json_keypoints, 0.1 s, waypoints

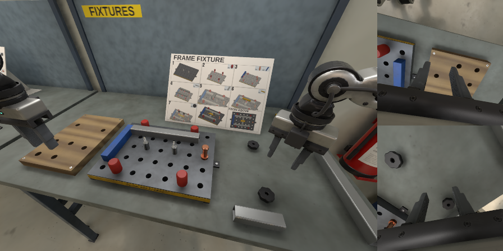R 351 -285 93, 0 0 -100, -76 -65 -1, 49. L 432 341 132, 0 0 -100, 29 96 0, 40. Base. Head -6 37. Camera 126 -9 393, 79 -8 -61, -10 -100 0
{"right": {"points": [350.0, -285.2, 212.5, 376.6, -262.3, 92.8, 324.5, -307.0, 92.3]}, "left": {"points": [431.9, 340.6, 252.1, 440.5, 369.2, 132.1, 423.2, 312.0, 132.1]}, "base": [0.0, 0.0, 0.000], "head": [-0.100, 0.650]}

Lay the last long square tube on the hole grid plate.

{"right": {"points": [334.6, -334.7, 206.6, 357.6, -307.9, 86.5, 311.2, -362.5, 86.8]}, "left": {"points": [431.4, 340.4, 252.6, 440.7, 369.2, 132.7, 423.0, 312.0, 132.5]}, "base": [-0.1, 0.0, 0.000]}
